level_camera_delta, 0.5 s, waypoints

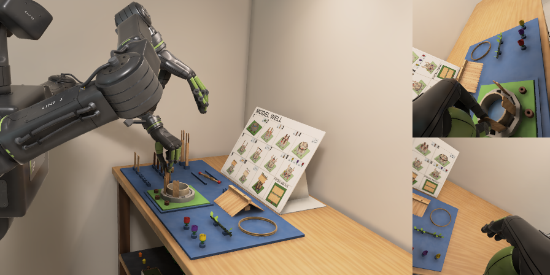R -60 209 1034, 0 100 0, 99 0 15, 96, tips 15 -12 123, 21 106 124, 4 106 125, -13 107 122, -28 104 102. L -108 495 1397, 6 100 -3, -86 7 50, 0, tips 15 -39 124, 17 -51 125, 6 -44 66, -10 -41 60, -21 -40 54. Base. Camera 601, 1 26 96, 100 -4 0

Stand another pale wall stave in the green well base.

R500500500t500500500 L500510500t502494499i500505498m500499500r500500500l500499499 B500500500
